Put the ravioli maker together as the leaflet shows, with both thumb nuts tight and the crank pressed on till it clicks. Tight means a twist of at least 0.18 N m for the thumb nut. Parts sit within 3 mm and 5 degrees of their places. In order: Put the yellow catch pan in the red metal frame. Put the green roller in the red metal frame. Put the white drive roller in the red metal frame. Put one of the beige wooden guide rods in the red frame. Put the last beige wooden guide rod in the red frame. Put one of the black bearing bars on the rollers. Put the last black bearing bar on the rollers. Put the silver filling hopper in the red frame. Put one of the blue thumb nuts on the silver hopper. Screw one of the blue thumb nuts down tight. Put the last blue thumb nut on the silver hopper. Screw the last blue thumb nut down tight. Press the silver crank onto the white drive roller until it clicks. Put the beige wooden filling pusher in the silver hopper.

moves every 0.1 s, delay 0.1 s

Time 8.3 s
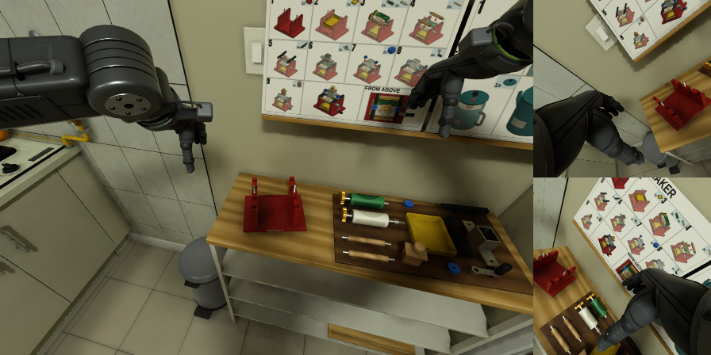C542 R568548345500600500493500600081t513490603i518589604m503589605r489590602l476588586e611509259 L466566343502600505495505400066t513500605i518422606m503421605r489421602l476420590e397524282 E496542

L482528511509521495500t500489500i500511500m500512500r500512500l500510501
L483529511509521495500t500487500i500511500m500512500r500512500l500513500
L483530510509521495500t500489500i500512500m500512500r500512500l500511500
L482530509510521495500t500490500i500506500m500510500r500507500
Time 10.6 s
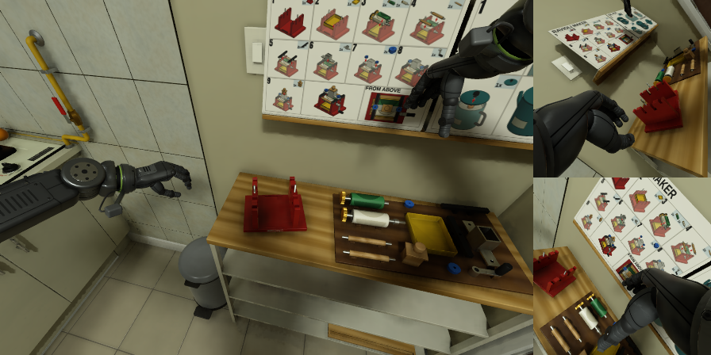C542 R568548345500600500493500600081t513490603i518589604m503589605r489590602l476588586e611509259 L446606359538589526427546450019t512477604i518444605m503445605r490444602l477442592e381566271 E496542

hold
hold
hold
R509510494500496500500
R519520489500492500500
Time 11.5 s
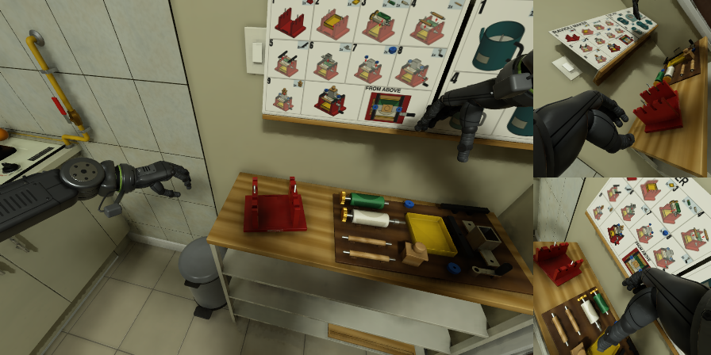C542 R578559340500600500479500598081t513490603i518589604m503589605r489590602l476588586e621522255 L446606359538589526427546450019t512477604i518444605m503445605r490444602l477442592e381566271 E496542

R537545479500481500500e518620500 Le501501501
R535544480499482499500e505604497 L500500499
R539545479499483499500e498571483
R542544476499484499500e497544470
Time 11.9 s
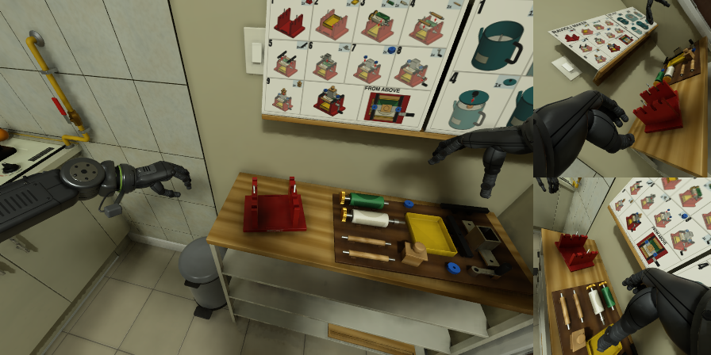C542 R590574334499600501458499591081t513490603i518589604m503590605r489590602l476588586e628561253 L446606359537589526427546450019t512477604i518444605m503445605r490444602l477442592e380567270 E496542

R543544475499483499500e498526467
R543543477499483499500e499514470
R543542479499483499500e500503473
R542540481500484499500e500496478
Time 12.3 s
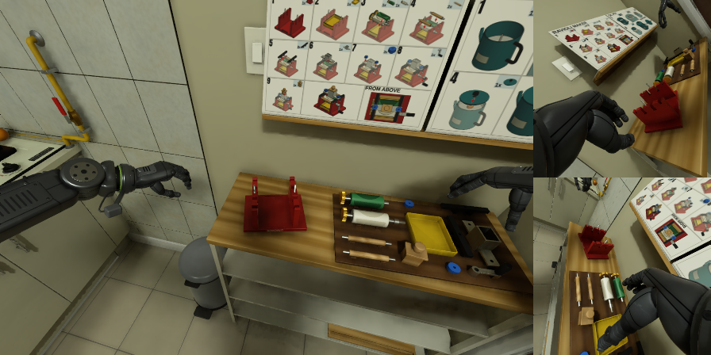C542 R605589327499600500440499580081t513490603i518589604m503590605r489590602l476588586e627574243 L446605359538589526427546450019t512477604i518444605m503445605r490444602l477442592e381566271 E496542

R536535484500486499500e501492483
R527529487500489499500e501494490
R516518491500493499500
R508508496
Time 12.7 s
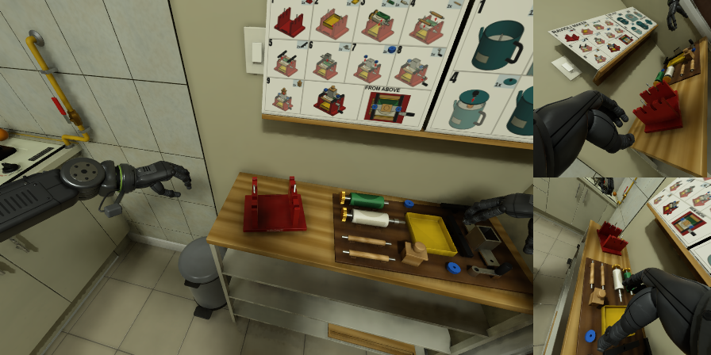C542 R616601322499600500428499570081t513490603i518589604m503590605r489590602l476588586e627572236 L446605359538589526427546450019t512477604i518444605m503445605r490444602l477442592e380566271 E496542

hold
R500500499
hold
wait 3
R499498498
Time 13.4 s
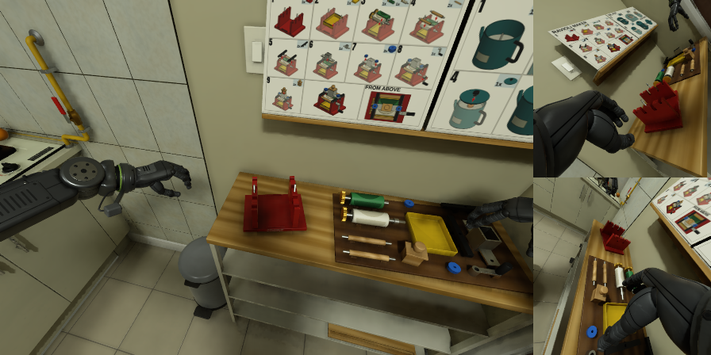C542 R618602321500600500427500569081t513490603i518589604m503590605r489590602l476588586e627572235 L446605359537589526427546450019t512477604i518444605m503445605r490444602l477442592e380566271 E496542

hold
hold
R499499499
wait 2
B503499500
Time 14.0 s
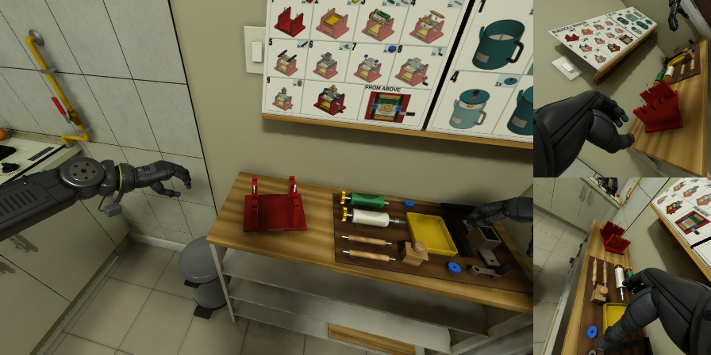C542 R618602321500600500427500569081t513490603i518589604m503590605r489590602l476588586e627572235 L446605359537589526427546450019t512477604i518444605m503445605r490444602l477442592e380566271 E496542

B513495500
B524491499
B529489499
B523491499
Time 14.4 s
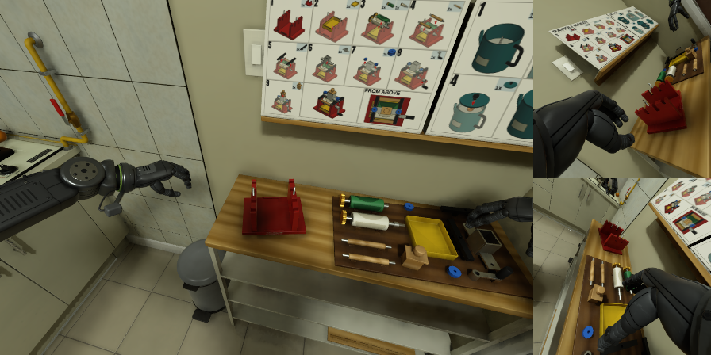C542 R618601322500600501427499569081t513490603i518589604m503590605r489590602l476588586e628572239 L446605359538589527427546450019t512477604i518444605m503445605r490444602l477442592e382567274 E496542

hold
hold
L496495490501500500500
hold
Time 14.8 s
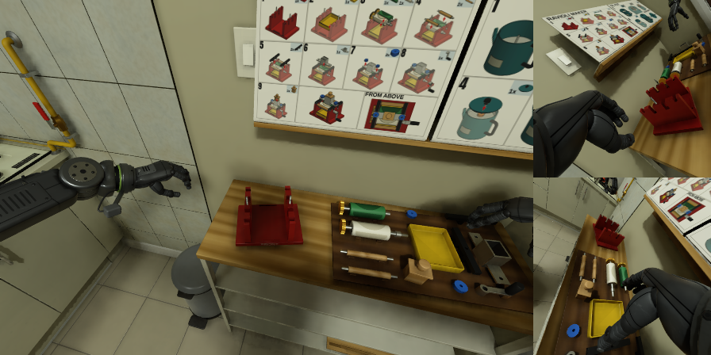C542 R617602320499600500427500569081t513490603i518589604m503590605r489590602l476588586e626573233 L445605357537589526427545449019t512477604i518444605m503445605r490444602l477442592e379566268 E496542

hold
hold
hold
hold
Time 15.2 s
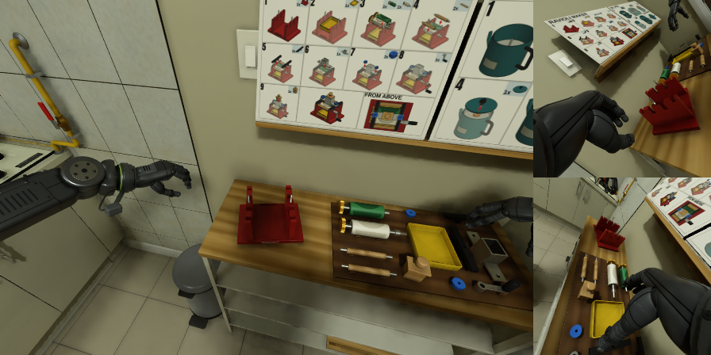C542 R618602321500600500427500569081t513490603i518589604m503590605r489590602l476588586e627572235 L446606359537589526427545449019t512477604i518444605m503445605r490444602l477442592e381566271 E496542

hold
hold
hold
hold
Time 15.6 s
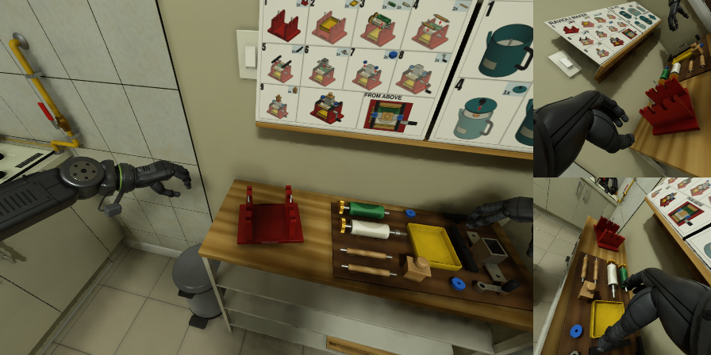C542 R618602321500600500427500569081t513490603i518589604m503590605r489590602l476588586e627572236 L446605359537589526427545450019t512477604i518444605m503445605r490444602l477442592e381566271 E496542

E488503
E461509
E428517
E401523
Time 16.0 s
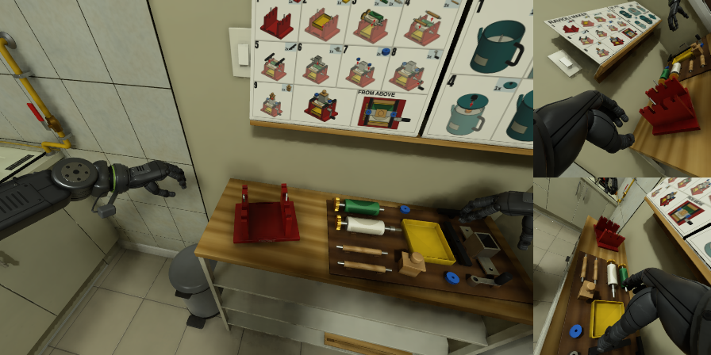C543 R613601327500600500424500565081t513490603i518589604m503590605r489590602l476588586e627572241 L440605356536589528429545446019t512477604i518444605m503445605r490444602l477442592e379566265 E494543

E391525
E402522
E432515
hold
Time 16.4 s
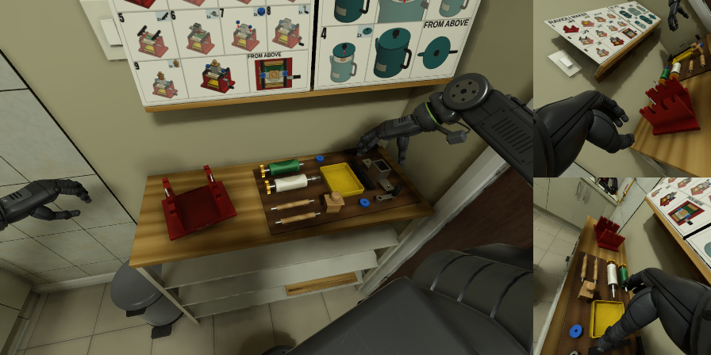C549 R559600369500600500403500524081t513490603i518589604m503590605r489590602l476588586e610570299 L391603316520589541461545420019t512477604i518444605m503445605r490444602l477442592e378564208 E467549

hold
hold
hold
hold
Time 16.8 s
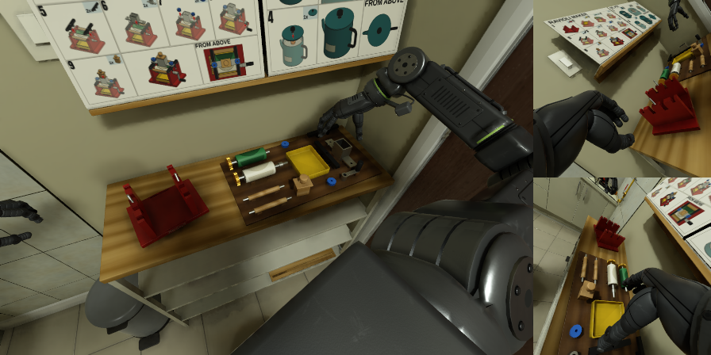C550 R547599374500600500401500516081t513490603i518589604m503590605r489590602l476588586e604570308 L384603307516589542468545417019t512477604i518444605m503445605r490444602l477442592e380564198 E462550

hold
R498505500500505500500t500501500i500499500m500499500r500499500l500499500
R496512501500511500500t500506501i500494501m500493500r500493500l500495503
R494519502500518500500t500511501i500489501m500488500r500488500l500492504
R493522504501521500500t500515501i500486501m500488500r500488500
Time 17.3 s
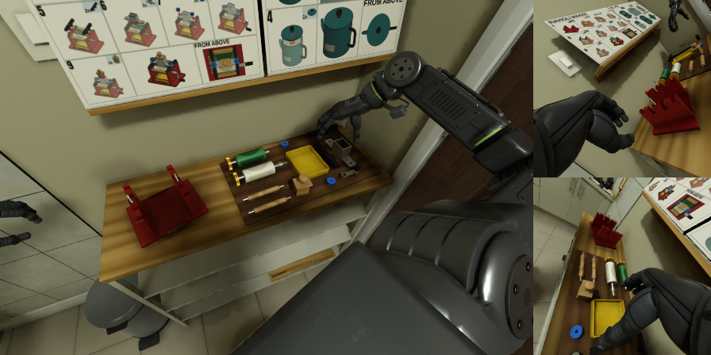C550 R547602374500600500403500523079t513493604i518585605m503585605r490585602l476585587e604571308 L384603307516589542468545417019t512477604i518444605m503445605r490444602l477442592e380564198 E462550

R491525505501523500500t500513500i500488500m500488500r500488500l501493503
R490526505501523500500t500512500i500489500m500488500r500488500l501492502
R490528504500524500500t500512500i500489500m500488500r500488500l500488502e499509496
R491529504500524500500t500512500i500488500m500488500r500488500l500486501e499509497
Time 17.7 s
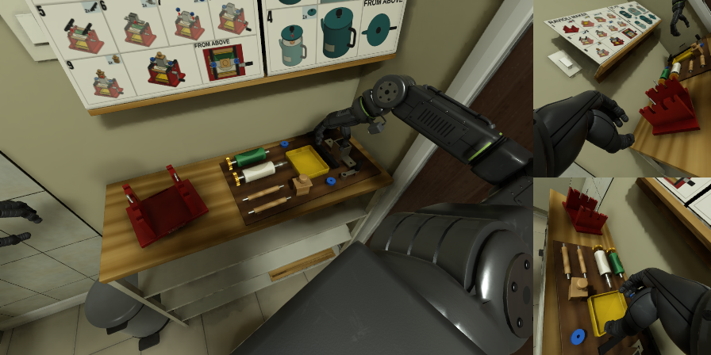C550 R543612376500600500414500551043t513512605i518567606m503568605r490568602l477572592e605573305 L384603307516589542468545417019t512477604i518444605m503445605r490444602l477442592e380564198 E462550

R491530505501524500500t500511500i500489500m500488500r500489500l500488500
R491531505501523500500t500505500i500494500m500495500r500495500l500490500
R491535504501523500500t500503500i500496500m500496500r500496500l500496500
R491539503501521500500t500502499i500497499l500497500
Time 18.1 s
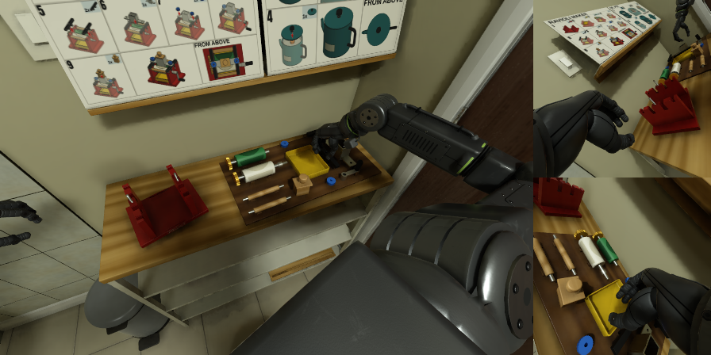C550 R541621378501600500429501570024t513521605i518557606m503558605r490558602l477559592e604575305 L384603307516589542468545417019t512477604i518444605m503445605r490444602l477442592e380564198 E462550

R493539502501516500500t501510497i500493498m500496499
R496534500501510500500t500502500i500499500m500499500
R498523500501505500500t500507498i500497499m500498499
R499512499t499496501i500503501m500501500
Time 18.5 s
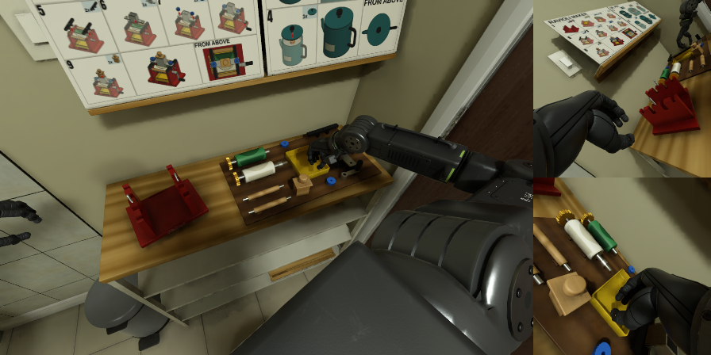C550 R538635379501600500443500582015t513526603i518553605m503555605r490556602l477557592e603576307 L384603307516589542468545417019t512477604i518444605m503445605r490444602l477442592e380564198 E462550

R500505499
hold
Rt500498501
hold
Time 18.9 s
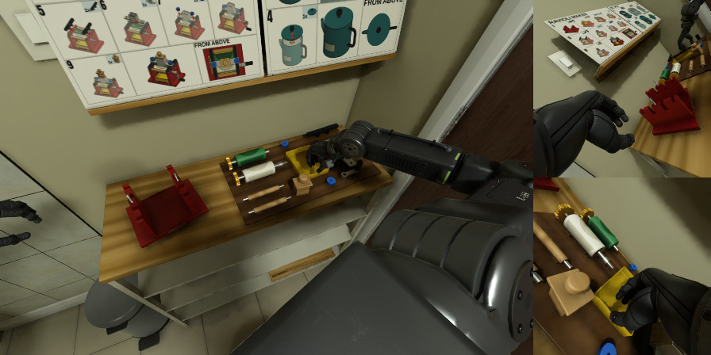C550 R538636379501600500444500583020t512523604i518555605m503556605r490556602l477557592e602576308 L384603307516589542468545417019t512477604i518444605m503445605r490444602l477442592e380564198 E462550

hold
R500507499500501500500e498497504
R500516499
R500521499
R500521498
R501517498
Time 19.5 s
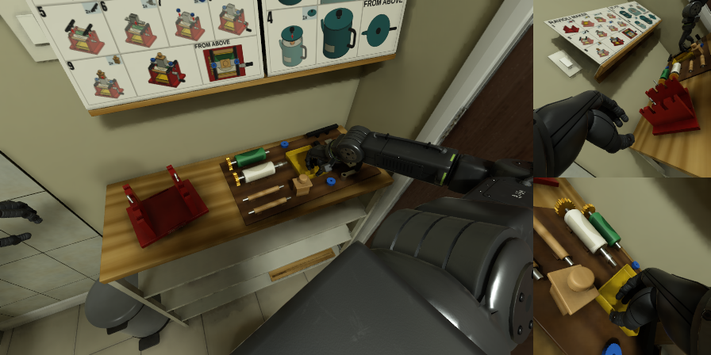C550 R538642379501600500444500583020t512523605i518555605m503556605r490556602l477557592e601576309 L384604307516589542468545417019t512477604i518444605m503445605r490444602l477442592e380564198 E462550

R501512499
R501507499
hold
hold
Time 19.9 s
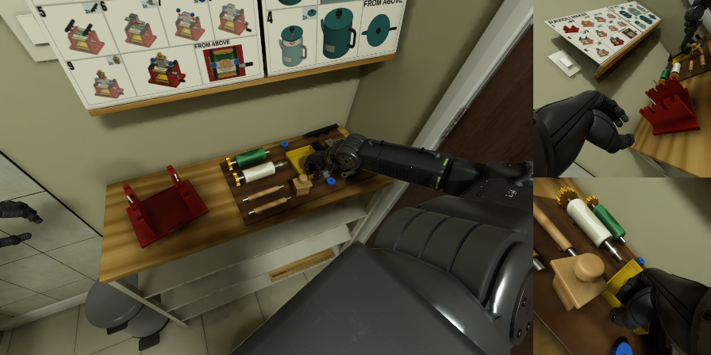C550 R538646379501600500444500583020t512523605i518555605m503556605r490556602l477557592e601578309 L384603307516589542468545417019t512477604i518444605m503445605r490444602l477442592e380564198 E462550

hold
Rt500503500i500497500m500498500r500497500l500497500
Rt500506500i500495500m500496500r500495500l500495500
Ri500495500m500496500r500495500l500494500
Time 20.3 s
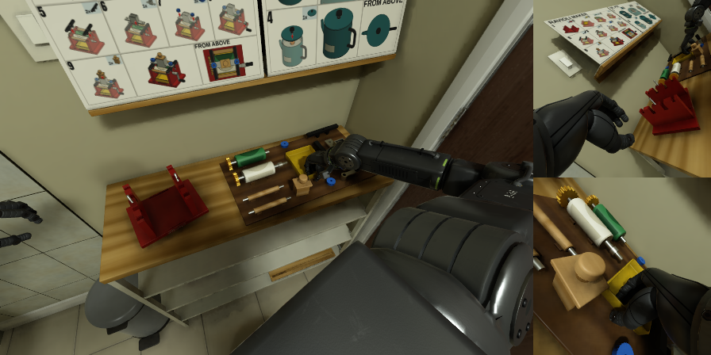C550 R538647379501600500444500583018t512524605i518554605m503555605r490555602l477556592e601578309 L384603307516589542468545417019t512477604i518444605m503445605r490444602l477442592e380564198 E462550

Rt500505500i500494500m500496500r500494500l500494500
Rt500505500i500494500m500496500r500494500l500494500
Rt500505500i500494500m500496500r500494500l500494500
Rt500505500i500494500m500496501r500494500l500495500
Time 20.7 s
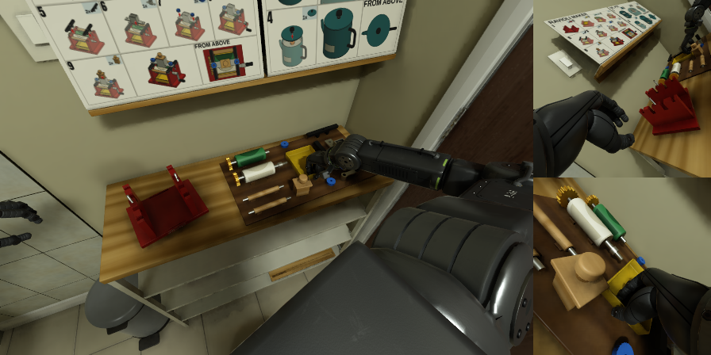C550 R538647379501600500444500583005t512531605i518547606m503550605r489548602l477548592e601578309 L384604307516589542468545417019t512477604i518444605m503445605r490444602l477442592e380564198 E462550

Rt500503499i500498499m500495500
Rt500500499i500499499m500495500
Rt501509497i499493498m500498499r500496500l500496500e499513494
Rt503524490i499485494m500496497e496529486
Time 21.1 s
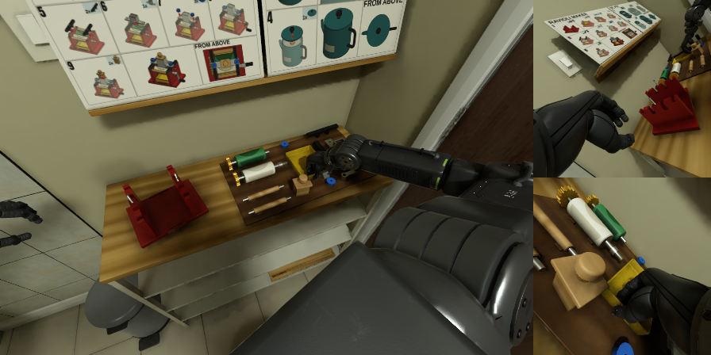C550 R538647379501600500444500583000t513532604i518545606m503544605r489542603l476544592e601579309 L384603307516589542468545417019t512477604i518444605m503445605r490444602l477442592e380564198 E462550

Rt505536480i498478490m501493495e491542480
Rt505538476i496476487m501492495r502493496e486547478
Rr502491495l501498499e484543480
Ri496475487
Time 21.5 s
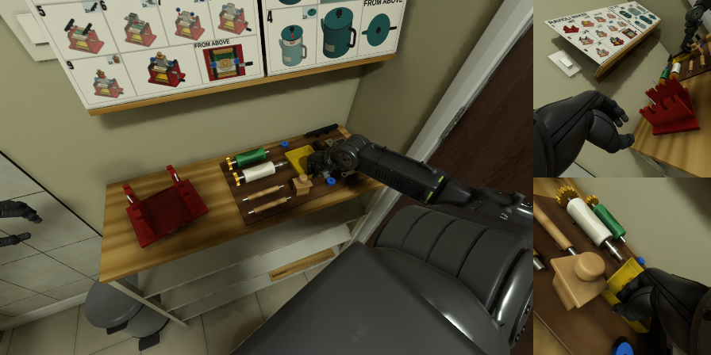C550 R538646379501600500444500583000t514535604i519545606m504543604r490541603l476541592e599589304 L384603307516589542468545417019t512477604i518444605m503445605r490444602l477442592e380564198 E462550

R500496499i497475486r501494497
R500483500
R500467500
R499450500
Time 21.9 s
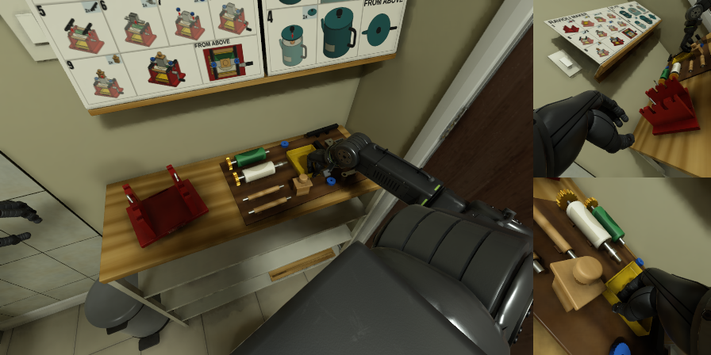C550 R538642379501600500444500583000t514535604i518545606m505543604r490540602l477539591e597594301 L384603307516589542468545417019t512477604i518444605m503445605r490444602l477442592e380564198 E462550

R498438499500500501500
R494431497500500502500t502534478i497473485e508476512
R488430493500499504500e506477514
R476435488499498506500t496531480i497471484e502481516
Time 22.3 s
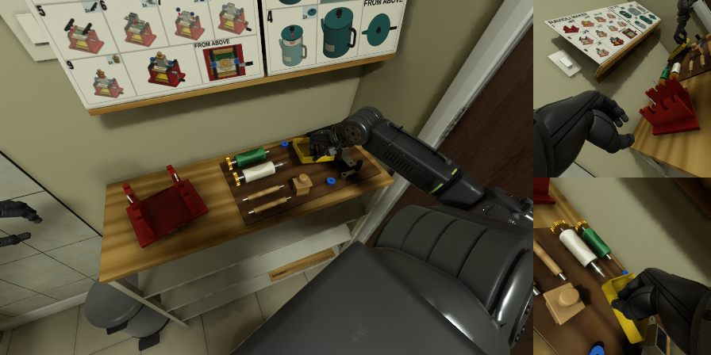C550 R536620379499600500444499583000t521539603i518547607m505542603r490536600l477539591e599587304 L384603307516589542468545417019t512477604i518444605m503445605r490444602l477442592e380564198 E462550

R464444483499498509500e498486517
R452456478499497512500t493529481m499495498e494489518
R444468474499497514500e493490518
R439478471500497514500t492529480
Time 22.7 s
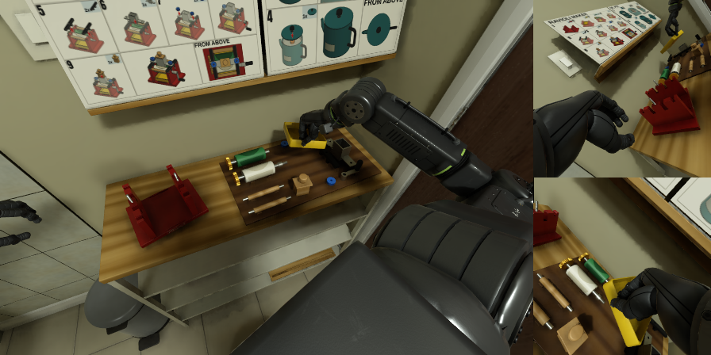C550 R524605373489599499443494582000t521539603i518547607m503541603r491535600l477539591e599584308 L384603307516589542468545417019t512477604i518444605m503445605r490444602l477442592e380564198 E462550

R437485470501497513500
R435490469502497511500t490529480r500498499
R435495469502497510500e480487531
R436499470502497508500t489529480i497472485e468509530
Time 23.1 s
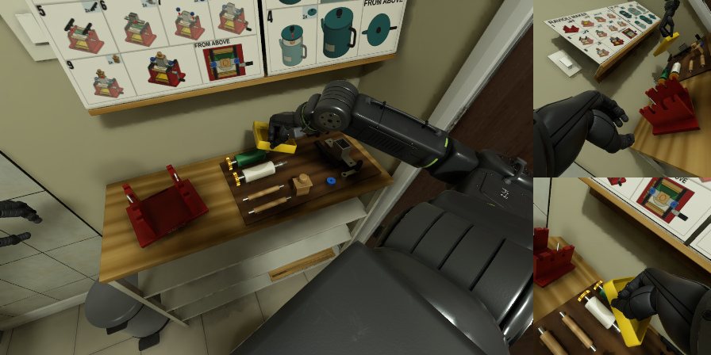C550 R502600364476597500441486580000t520539603i518547607m503541603r490535600l477539591e596579316 L384603307516589542468545417019t512477604i518444605m503445605r490444602l477442592e380564198 E462550

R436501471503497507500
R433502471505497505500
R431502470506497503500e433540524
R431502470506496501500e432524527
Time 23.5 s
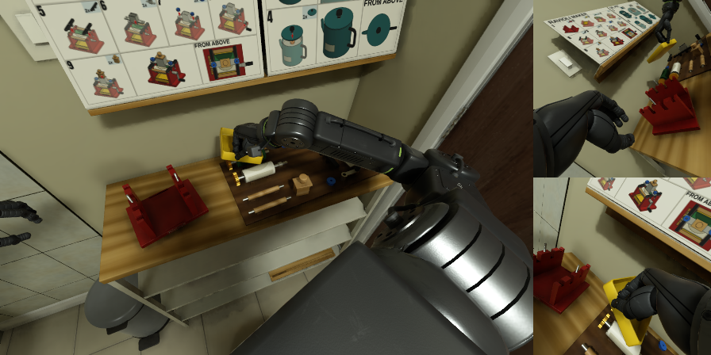C550 R477602353470595503440478577000t519539603i518547607m503541603r490535600l477539591e576591327 L384603307516589542468545417019t512477604i518444605m503445605r490444602l477442592e380564198 E462550

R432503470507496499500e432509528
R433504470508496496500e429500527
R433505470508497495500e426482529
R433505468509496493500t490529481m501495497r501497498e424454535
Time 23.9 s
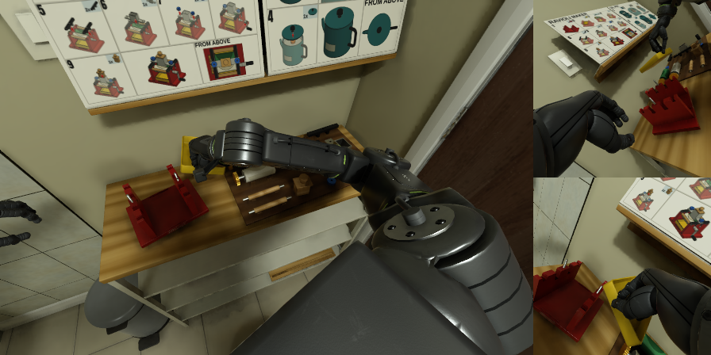C550 R455603344473596510436475573000t519539603i518547607m503541604r490535600l477539591e553592336 L384603307516589542468545417019t512477604i518444605m503445605r490444602l477442592e381564198 E462550

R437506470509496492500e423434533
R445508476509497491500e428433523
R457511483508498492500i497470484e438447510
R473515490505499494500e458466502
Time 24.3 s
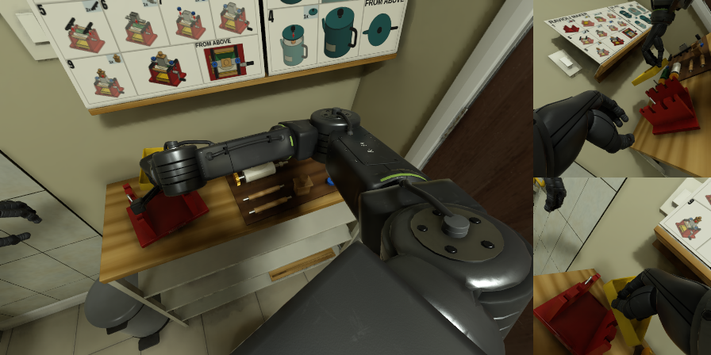C550 R435606335482597518431474568000t519539603i518547607m502541603r490535600l477539591e528572344 L385603307516589542468545417019t512477604i518444605m503445605r490444602l477442592e381564198 E462550

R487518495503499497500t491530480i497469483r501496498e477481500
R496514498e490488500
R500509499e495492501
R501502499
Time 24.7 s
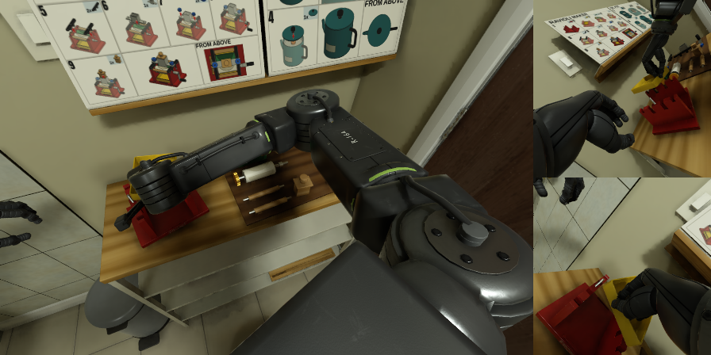C550 R432612334485597521430475567000t519539603i517547607m503541603r490534600l477539591e523567344 L385603307516589543468545417019t512477604i518444605m503445605r490444602l477442592e381564198 E462550

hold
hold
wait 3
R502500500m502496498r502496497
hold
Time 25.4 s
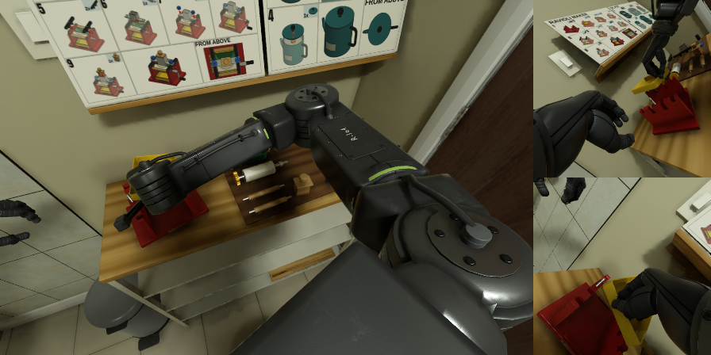C550 R432611334485597521430475566000t519539603i517547607m503541603r490534600l477539591e522565345 L385603307516589543468545417019t512477604i518444605m503445605r490444602l477442592e381564198 E462550

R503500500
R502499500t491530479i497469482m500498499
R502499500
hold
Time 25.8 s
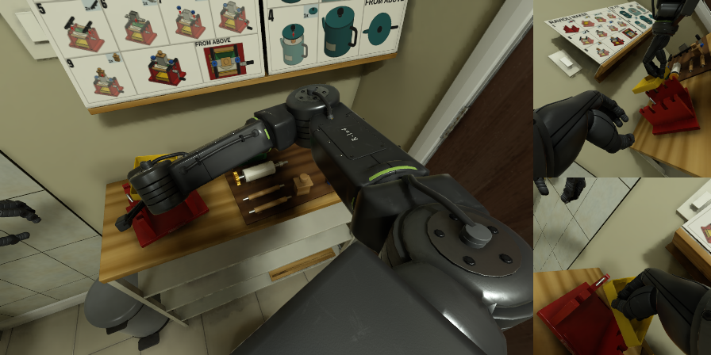C550 R432611334485597521430475566000t519539603i517547607m504542604r490534599l477539591e522565345 L385603307516589542468545417019t512477604i518444605m503445605r490444602l477442592e381564198 E462550

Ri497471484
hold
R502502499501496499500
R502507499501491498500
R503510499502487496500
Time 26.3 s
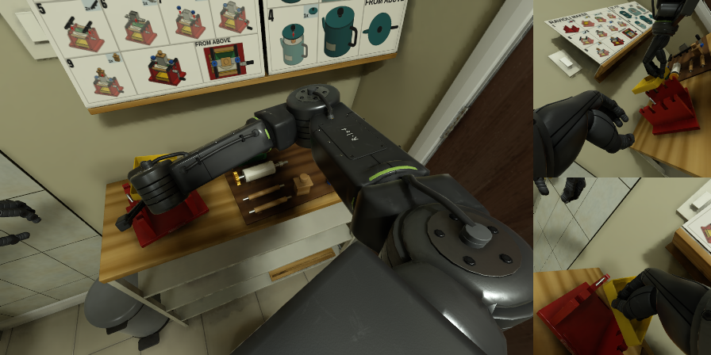C550 R432612334485597521429475566000t519539603i518547607m504542604r490534600l477539591e523565345 L385603307516589543468545417019t512477604i518444605m503445605r490444602l477442592e381564198 E462550

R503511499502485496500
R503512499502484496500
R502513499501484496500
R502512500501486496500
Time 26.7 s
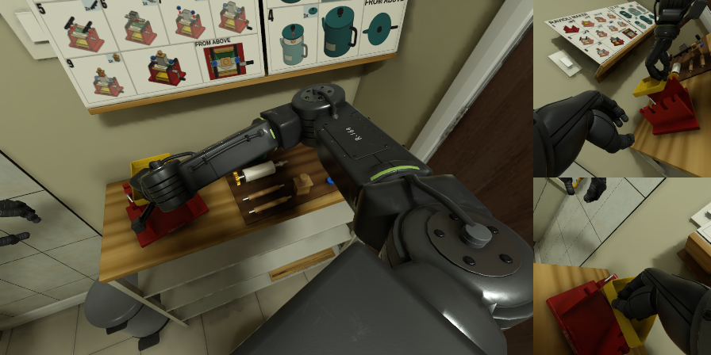C550 R432616333486597521417477551000t519539603i518547607m504542604r490533599l477539591e526565346 L385603307516589543468545417019t512477604i518444605m503445605r490444602l477442592e381564198 E462550

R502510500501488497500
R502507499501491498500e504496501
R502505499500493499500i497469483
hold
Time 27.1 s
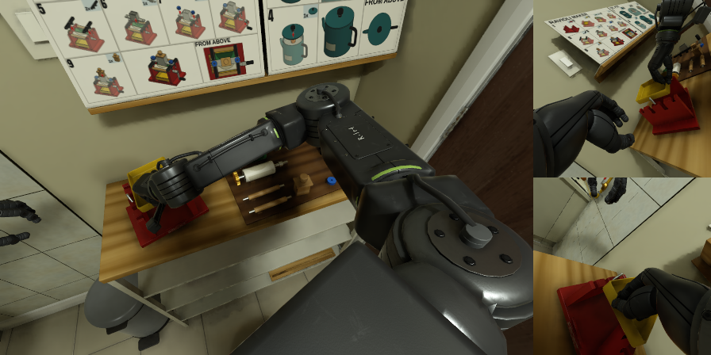C550 R433619333487597520410480539000t519539603i518547607m504542604r490534599l477539591e528565346 L385603307516589542468545417019t512477604i518444605m503445605r490444602l477442592e381564198 E462550

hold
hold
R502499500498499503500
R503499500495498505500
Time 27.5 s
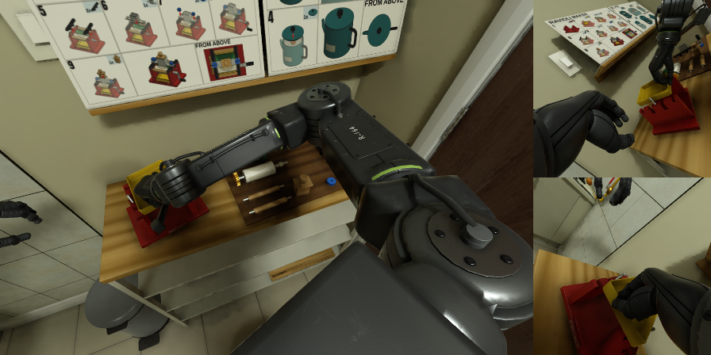C550 R433621333487597520409480536000t519540603i517547607m504542604r490534599l477539591e528565346 L385603307516589543468545417019t512477604i518444605m503445605r490444602l477442592e381564198 E462550

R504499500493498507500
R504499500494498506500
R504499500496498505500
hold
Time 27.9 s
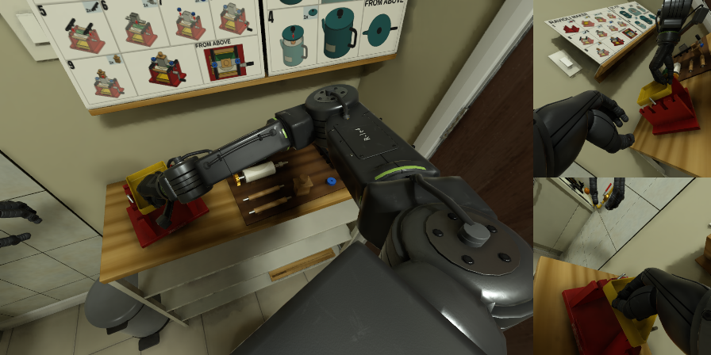C550 R433621333481597513410477536000t519540603i517547607m504542604r490534599l477539591e532566346 L385603307516589543468545417019t512477604i518444605m503445605r490444602l477442592e381564198 E462550

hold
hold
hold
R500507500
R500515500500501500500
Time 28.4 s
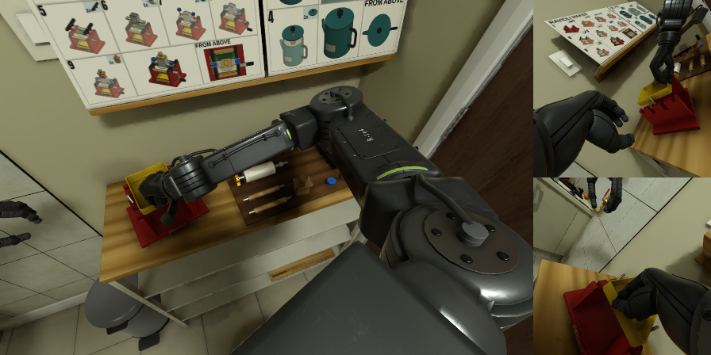C550 R434621333478597511410476535000t519540603i517547607m504542604r490534599l477539591e534567346 L385603307516589542468545417019t512477604i518444605m503445605r490444602l477442592e381564198 E462550

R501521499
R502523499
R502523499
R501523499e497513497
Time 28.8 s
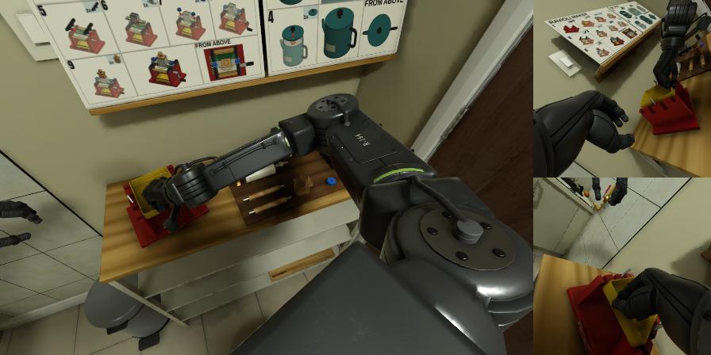C550 R434627333479597511410476536000t519540603i517547607m504542604r490534599l477539591e533571345 L385603307516589542468545417019t512477604i518444605m503445605r490444602l477442592e381564198 E462550

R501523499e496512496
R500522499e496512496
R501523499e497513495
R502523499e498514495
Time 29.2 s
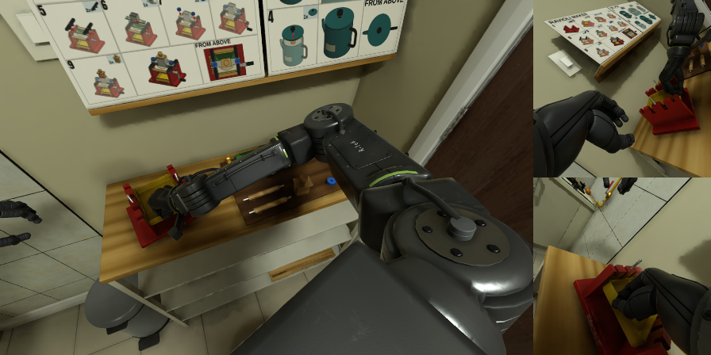C550 R433635333479597511410476536000t518540603i517547607m504542604r490534599l477539591e533575344 L385603307516589542468545417019t512477604i518444605m503445605r490444602l477442592e381564198 E462550

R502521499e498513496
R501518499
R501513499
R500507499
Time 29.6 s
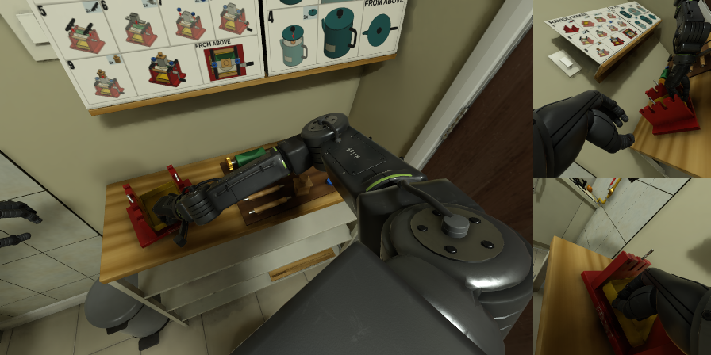C550 R434642333479597511410476536000t518540603i517547607m504542604r490534599l477539591e532580342 L385603307516589542468545417019t512477604i518444605m503445605r490444602l477442592e381564198 E462550

R501503500t491529480i497469482m500496497
hold
hold
Ri497471484m500496498
hold
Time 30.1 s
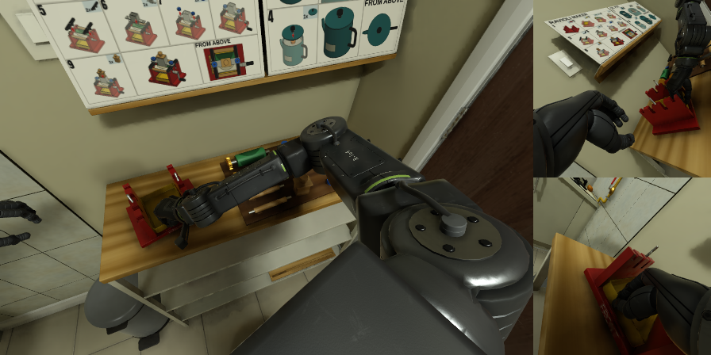C550 R433644333478597511410476536000t519539603i518548607m504542604r490534600l477539591e532581342 L385603307516589543468545417019t512477604i518444605m503445605r490444602l477442592e381564198 E462550

hold
Rt496515492i499484493m500498499r501498499
Rt500499500i500499500m500500499r500499500
Ri500501500m500501500r500501500l500501500
Rt499499500i500501500m500502500r500502500l500502500
Rt498498500i500501499m500502500r499503500l500503500
Rt498498500i500504500m500503500r499503500l499503500
Rt496490501i499508499m500509501r498515502l499511501
